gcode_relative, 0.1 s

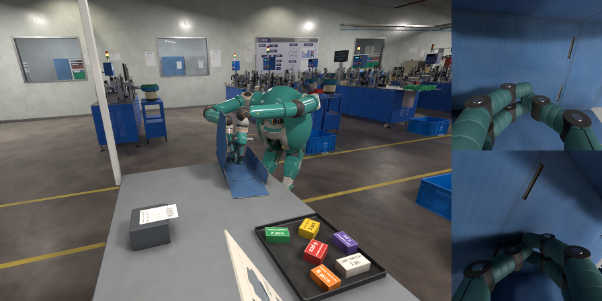R 622 -11 819, 38 37 -85, 12 89 44, 0, tips 0 -1 144, 12 3 145, -12 4 145. L 710 101 867, 18 -2 -98, 67 73 11, 0, tips 0 2 143, 12 -2 145, -12 -1 145. Base. Camera 1603 712 1304, -75 -58 -33, -60 80 -3

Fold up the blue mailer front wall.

T2 G91 G1 X0.3 Y0.4 Z-10.5 A0.2 B0.2 C-0.1 S0.0
